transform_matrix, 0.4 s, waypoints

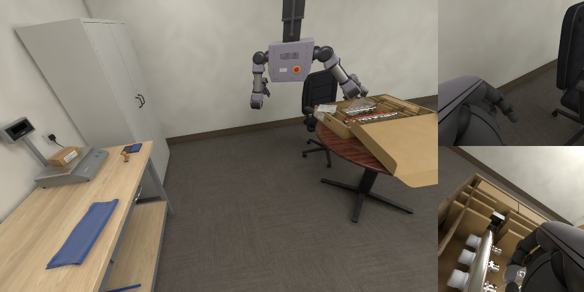R 390 -611 170, 1 -6 -100, 18 -98 6, 0, tips 13 36 109, 21 47 108, 5 45 63, -12 43 56, -28 40 51. L 380 193 212, 1 -50 -86, -99 -13 6, 25, tips 15 -19 124, 23 -74 126, 5 -44 74, -11 -40 66, -27 -38 59. Base. Camera -1533 -51 900, 75 36 -55, 34 -93 -13
right matrix: 0.984 0.180 0.010 0.390 0.180 -0.982 -0.058 -0.611 0.000 0.059 -0.998 0.170; gripper: 0.000; thumb: 0.013 0.036 0.109; index: 0.021 0.047 0.108; middle: 0.005 0.045 0.063; ring: -0.012 0.043 0.056; little: -0.028 0.040 0.051
left matrix: 0.138 -0.990 0.014 0.380 -0.854 -0.127 -0.504 0.193 0.501 0.057 -0.864 0.212; gripper: 0.025; thumb: 0.015 -0.019 0.124; index: 0.023 -0.074 0.126; middle: 0.005 -0.044 0.074; ring: -0.011 -0.040 0.066; little: -0.027 -0.038 0.059
base: 0.000 0.000 0.000

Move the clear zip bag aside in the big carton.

right matrix: 0.984 0.179 0.012 0.390 0.179 -0.982 -0.060 -0.611 0.001 0.061 -0.998 0.170; gripper: 0.001; thumb: 0.016 0.043 0.106; index: 0.020 0.041 0.104
left matrix: 0.139 -0.990 0.014 0.380 -0.854 -0.127 -0.504 0.193 0.501 0.058 -0.864 0.258
